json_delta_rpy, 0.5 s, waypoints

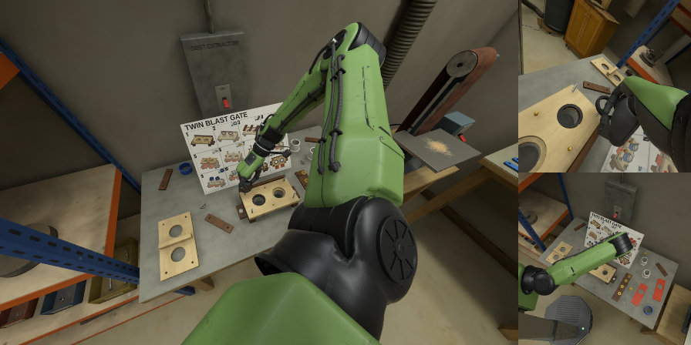R 382 -323 100, 1 5 -100, 20 98 5, 0, tips 18 37 106, 19 54 108, 6 44 65, -10 42 57. Base. Head -49 52. Camera 100 -58 660, 41 -47 -78, -75 -66 0

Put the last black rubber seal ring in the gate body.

{"arm": {"position": {"x": -0.2, "y": 0.3, "z": 0.3}, "rotation": {"roll": -0.1, "pitch": 0.0, "yaw": 0.0}, "thumb": {"thumb_x": 0.5, "thumb_y": 3.1, "thumb_z": -2.0}, "index": {"index_x": 0.6, "index_y": -3.5, "index_z": -2.1}, "middle": {"middle_x": 0.0, "middle_y": 0.1, "middle_z": 0.0}, "ring": {"ring_x": 0.0, "ring_y": 0.0, "ring_z": -0.1}}, "base": {"forward": 0.0, "left": 0.0, "turn_left": -13.3}}
